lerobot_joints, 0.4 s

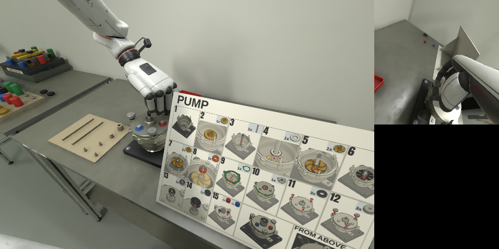R joints -10 34 93 -61 96 110, 590 -39 977, -2 -5 -100, -43 -90 5, 7, tips 25 45 154, 26 86 156, 9 62 91, -14 59 81, -30 59 74. Torso joints 586. Camera 136 -216 1321, 76 17 -63, 18 -98 -5
{"j1.pos": -10.1, "j2.pos": 33.9, "j3.pos": 93.2, "j4.pos": -61.3, "j5.pos": 96.5, "j6.pos": 109.6, "grip.pos": 5, "thumb_x.pos": 24.9, "thumb_y.pos": 45.1, "thumb_z.pos": 153.8, "index_x.pos": 26.4, "index_y.pos": 85.5, "index_z.pos": 156.0, "middle_x.pos": 9.3, "middle_y.pos": 62.3, "middle_z.pos": 90.8, "ring_x.pos": -13.8, "ring_y.pos": 58.7, "ring_z.pos": 81.3, "little_x.pos": -30.4, "little_y.pos": 58.7, "little_z.pos": 73.6, "t1.pos": 585.7}

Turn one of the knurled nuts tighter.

{"j1.pos": -9.3, "j2.pos": 36.2, "j3.pos": 89.4, "j4.pos": -60.6, "j5.pos": 101.6, "j6.pos": 110.9, "grip.pos": 0, "thumb_x.pos": 26.8, "thumb_y.pos": 61.4, "thumb_z.pos": 146.9, "index_x.pos": 28.8, "index_y.pos": 69.0, "index_z.pos": 147.9, "middle_x.pos": 9.3, "middle_y.pos": 63.3, "middle_z.pos": 89.7, "ring_x.pos": -14.8, "ring_y.pos": 60.6, "ring_z.pos": 79.9, "little_x.pos": -30.2, "little_y.pos": 59.1, "little_z.pos": 72.6, "t1.pos": 585.8}
